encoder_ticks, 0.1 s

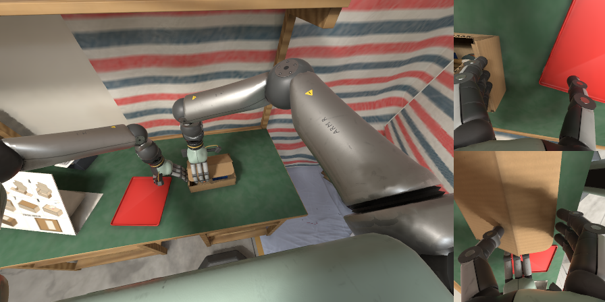R joints 101 -2 -118 78 -65 24 -11, 511 38 913, -14 0 -99, -99 -3 14, 84, tips 0 -52 145, 23 50 147, 0 50 147, -23 50 146. L joints 88 36 -114 91 -59 1 55, 543 193 824, 0 -11 -99, -1 99 -11, 126, tips 0 73 145, 23 -72 146, 0 -72 146, -23 -72 147. Torso joints 764. Base. Head -10 50. Camera 131 -11 1486, 63 -11 -77, -17 -99 0
3194,2028,705,2936,1305,2317,1920,84,0,-52,145,23,50,147,0,50,147,-23,50,146,3051,2455,748,3081,1372,2062,2677,126,0,73,145,23,-72,146,0,-72,146,-23,-72,147,764,0,0,2048,1935,2617

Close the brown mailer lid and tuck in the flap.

3191,2024,702,2934,1308,2305,1924,84,0,-51,145,23,50,147,0,49,147,-23,50,147,3049,2444,744,3074,1364,2060,2682,113,0,72,145,23,-72,146,0,-68,148,-23,-70,147,764,0,0,2048,1935,2617
